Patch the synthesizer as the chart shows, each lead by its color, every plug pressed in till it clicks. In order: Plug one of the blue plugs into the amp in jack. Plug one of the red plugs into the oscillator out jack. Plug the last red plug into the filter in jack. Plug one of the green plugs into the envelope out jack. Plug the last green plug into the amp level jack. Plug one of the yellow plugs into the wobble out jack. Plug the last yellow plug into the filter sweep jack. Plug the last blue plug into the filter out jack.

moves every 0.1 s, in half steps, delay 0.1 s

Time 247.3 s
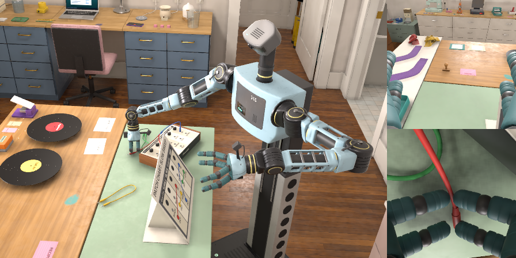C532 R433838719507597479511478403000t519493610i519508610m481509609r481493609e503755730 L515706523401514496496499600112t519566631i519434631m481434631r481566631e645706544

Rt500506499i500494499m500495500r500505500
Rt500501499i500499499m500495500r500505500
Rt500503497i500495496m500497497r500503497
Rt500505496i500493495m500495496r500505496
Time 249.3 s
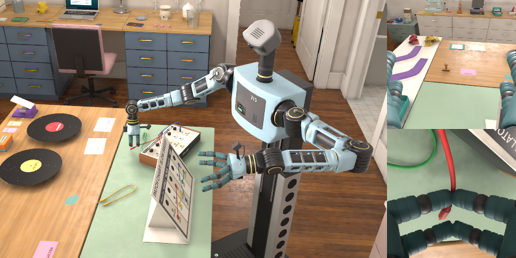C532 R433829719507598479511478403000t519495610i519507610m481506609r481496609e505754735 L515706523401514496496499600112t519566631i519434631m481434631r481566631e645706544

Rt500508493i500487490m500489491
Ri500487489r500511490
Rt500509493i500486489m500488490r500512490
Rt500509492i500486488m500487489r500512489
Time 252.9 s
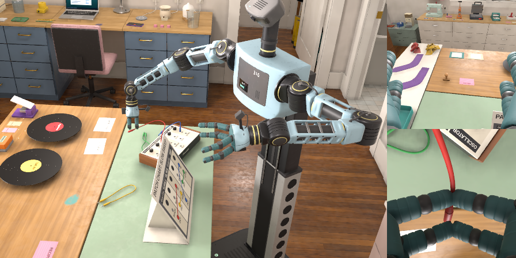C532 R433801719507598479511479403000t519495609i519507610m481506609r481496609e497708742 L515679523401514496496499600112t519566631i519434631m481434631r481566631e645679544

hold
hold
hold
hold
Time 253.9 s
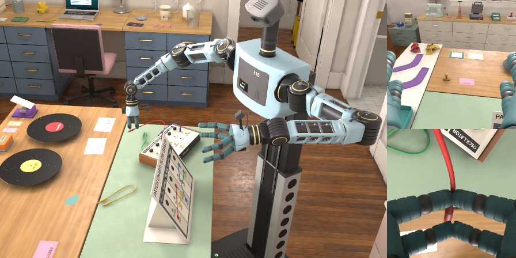C532 R434800719508597477508476403000t519495609i519507610m481506609r481496609e496705743 L515679523401514496496499600112t519566631i519434631m481434631r481566631e645679544

R512476507470532488500
R514476508468534487500
R514476508466534488500
R515476506466534488500 L503500499
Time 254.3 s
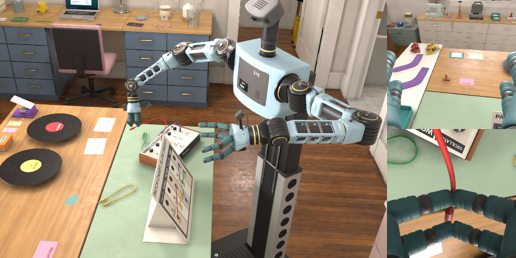C532 R436797720509591459488460409000t519495609i519507610m481506609r481496609e498705745 L515679523401514496496499600112t519566631i519434631m481434631r481566631e645679544

R518476505466532488500
R519478503466532488500
R521480503465532485500
R521480503465532485500
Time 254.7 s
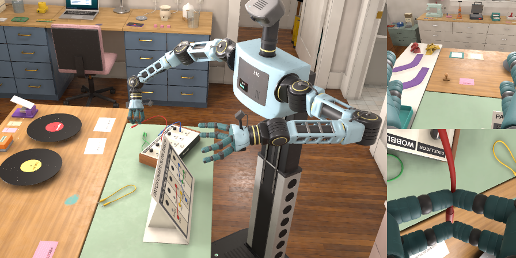C532 R438794720506583445473448419000t519495609i519507610m481506609r481496609e500704748 L515679523401514496496499600112t519566631i519434631m481434631r481566631e645679544

R524480502465530485500
R524482502464530487500
R527484501464530487500
R529486502465530485500
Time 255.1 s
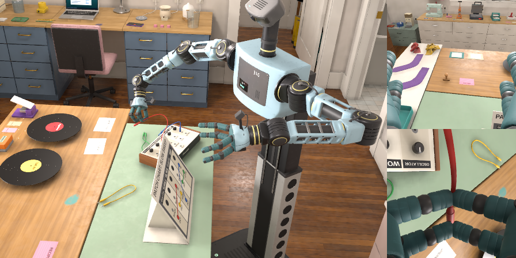C532 R441791720502571430456437436000t519495609i519507610m481506609r481496609e503705751 L515679523401514496496499600112t519566631i519434631m481434631r481566631e645679544

R530488503465530485500
R530490503465530485500
R532492504465532485500e516502513
R531494506464532487500
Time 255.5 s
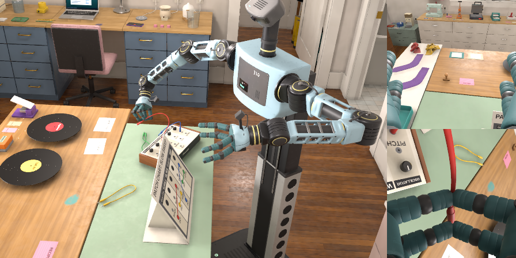C532 R445789720495557418442432456000t519495609i519507610m481506609r481496609e506705753 L515679523401514496496499600112t519566631i519434631m481434631r481566631e645679544

R533494507464532487500
R531496506466532488500
R531496506467532486500
R532498504467532486500
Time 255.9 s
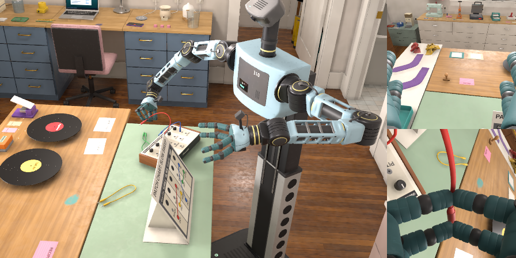C532 R449788720484542411431430479000t519495609i519507610m481506609r481496609e509706755 L515679523401514496496499600112t519566631i519434631m481434631r481566631e645679544

R531498506467534486500
R531500506467534489500
R532500504467536489500
R532502504469536490500
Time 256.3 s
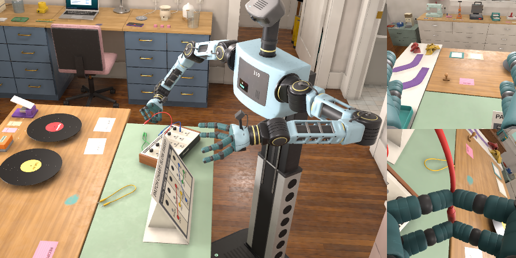C532 R453787721470528409425434504000t519496609i519507610m481506609r481496609e512707757 L515679523401514496496499600112t519566631i519434631m481434631r481566631e645679544

R530502503469536490500
R528502504469536490500
R528502504469536490500
R527502506469538490500
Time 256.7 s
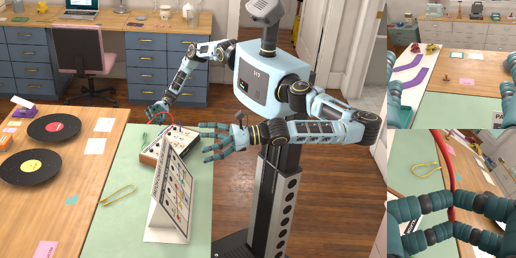C532 R457788721453514413425442532000t519496609i519507610m481506609r481496609e515709758 L515679523401514496496499600112t519566631i519434631m481434631r481566631e644679544

R527502506469538490500
R527502506471538491500
R527502506471538491500
R528502504473538492500
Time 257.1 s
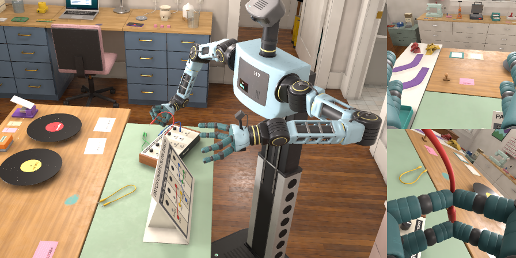C532 R460788722439505421429452552000t519496609i519507610m481506609r481496609e519710759 L515679523401514496496499600112t519566631i519434631m481434631r481566631e644679544

R528504504473540492500
R527506506475542491500
R527506506475542491500
R525506505475542491500
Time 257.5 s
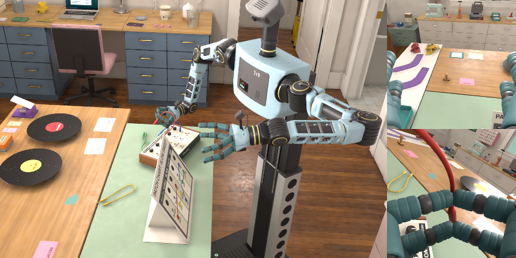C532 R464788723423499436440464572000t519496609i519507610m481506609r481496609e522712760 L515679523401514496496499600112t519566631i519434631m481434631r481566631e644679544

R525506505475542491500
R524506502475542491500
R523506504478542490500
R523506504480542491500
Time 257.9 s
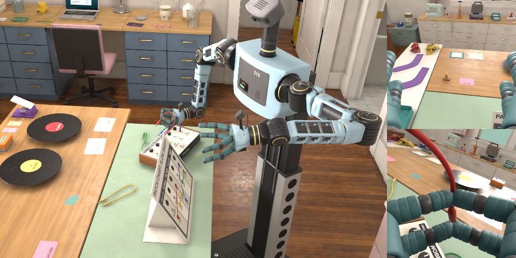C532 R467789724411496454457476587000t519496609i519507610m481506609r481496609e526715760 L515679523401514496496499600112t519566631i519434631m481434631r481566631e644679544

R522508505483544490500e515516497
R520508504483544490500
R520510504483544489500
R520510504483544489500
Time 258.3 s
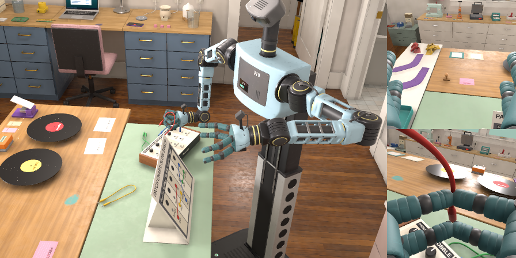C532 R469790725403497476477487596000t519496609i519507610m481506609r481496609e528717760 L515679523401514496496499600112t519566631i519434631m481434631r481566631e644679544

R520510504483544489500
R520510504484546487500
R520512504487546486500
R520516504489544483500
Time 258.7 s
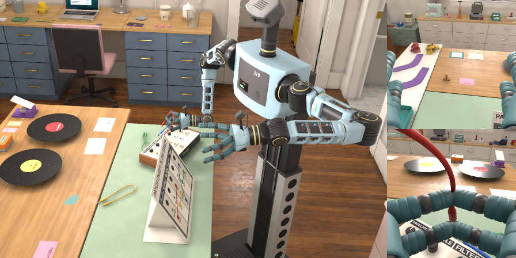C532 R472792727400503499499496600000t519496609i519507610m481506609r481496609e532720759 L515679523401514496496499600112t519566631i519434631m481434631r481566631e644679544

R520520504490544481500
R519520503491542479500
R519520503491544479500
R519520503491542479500
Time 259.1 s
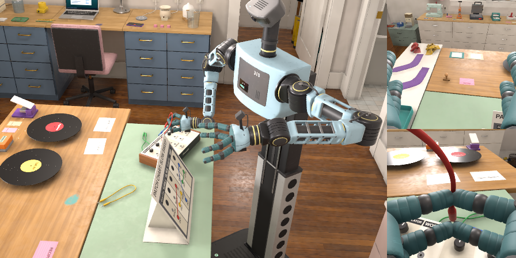C532 R475795728403513522522500598000t519496609i519507610m481506609r481496609e535723758 L515679523401514496496499600112t519566631i519434631m481434631r481566631e644679544

R517518503492538482500
R514514503494530485500
hold
R505504503498510495500
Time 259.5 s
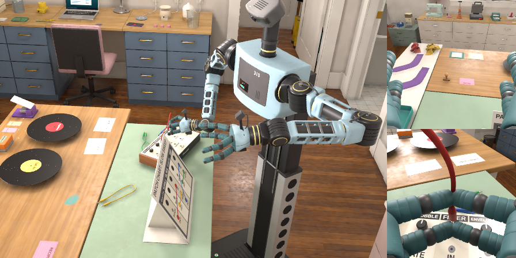C532 R478798729411523539541501591000t519496609i519507610m481506609r481496609e537726756 L515679523401514496496499600112t519566631i519434631m481434631r481566631e644679544

hold
hold
R502500501
hold
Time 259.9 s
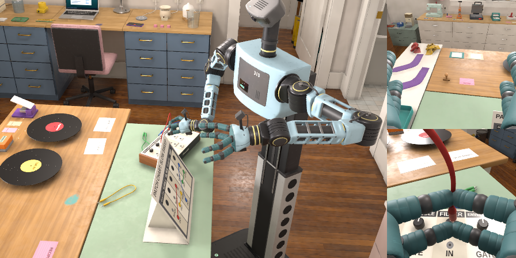C532 R478798729413525542543501590000t519496609i519507610m481506609r481496609e537726756 L515679523401514496496499600112t519566631i519434631m481434631r481566631e644679544

hold
Rt500510492m500496501r500504501
Rm500499502r500500503
Rm500500503r500497504
Rm500501503r500497504
Rm500501503
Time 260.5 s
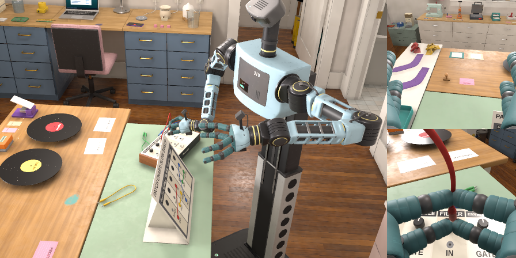C532 R478799729412525542543501590000t519496609i519507610m481508614r481492615e537726756 L515679523401514496496499600112t519566631i519434631m481434631r481566631e644679544

Rm500501503r500497503
Rm500502503r500497503
Rm500502503r500497503
Rm500502503r500498503
Rm500502503r500498503
Rm500503503r500497503
Rm500503503r500497503
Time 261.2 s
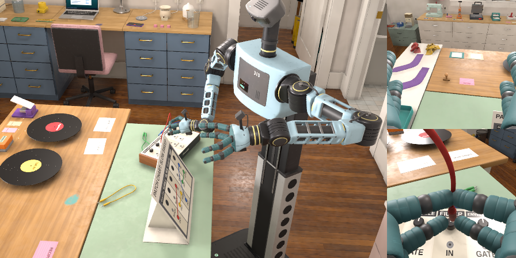C532 R478798729412525542543501590000t519496609i519507610m481512620r481487621e537726756 L515679523401514496496499600112t519566631i519434631m481434631r481566631e644679544

Rm500503503r500497503
Rm500503503r500497503
Rm500503503r500497503
R501506503m500503503r500497503
R501514503m500503503r500497503e495508493
R502520501m500503502r500496502
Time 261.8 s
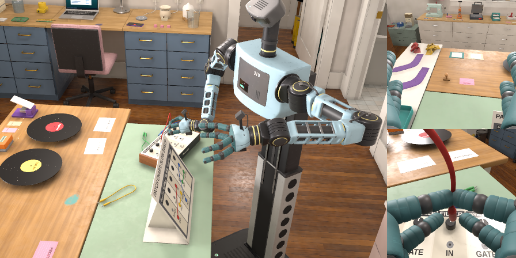C532 R478799729412524542543501590000t519496609i519507610m481517625r481482626e537726755 L515679523401514496496499600112t519566631i519434631m481434631r481566631e644679544

R500524500m500504502r500496502
R500524500m500504502r500496502
R502522501m500503502r500497502
Rm500503502r500497502
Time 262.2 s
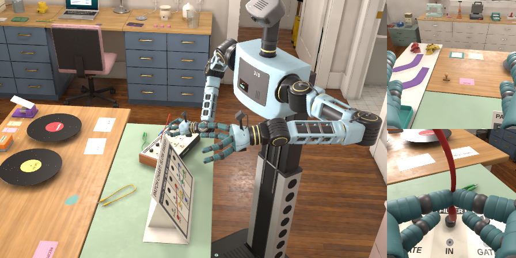C532 R478802729412524542543501590000t519496609i519507610m481521627r481478628e537729753 L515679523401514496496499600112t519566631i519434631m481434631r481566631e644679544

R502508501m500503502r500497502
Rm500503502r500497502
Rm500503502r500497502
Rm500503502
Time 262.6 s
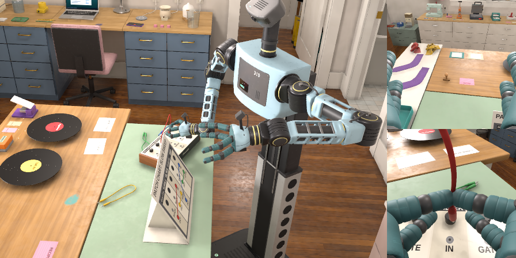C532 R478804729412524542543501590000t519496609i519507610m481526630r481473631e537729753 L515679523401514496496499600112t519566631i519434631m481434631r481566631e644679544

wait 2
R502504501497500498500
R502508501496500495500
R500514500492500489500
R499518502490500485500
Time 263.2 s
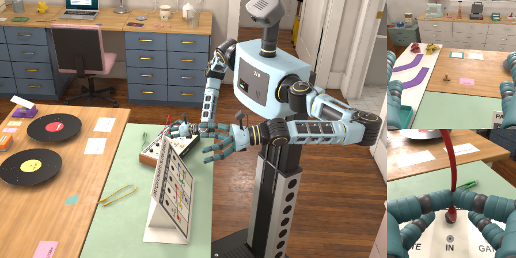C532 R478805729413526541543501590000t519496609i519507610m481527631r481473631e537729753 L515679523401514496496499600112t519566631i519434631m481434631r481566631e644679544

R497522501487500482500
R498524499487500482500
R498526499486500481500
R500524500487500482500
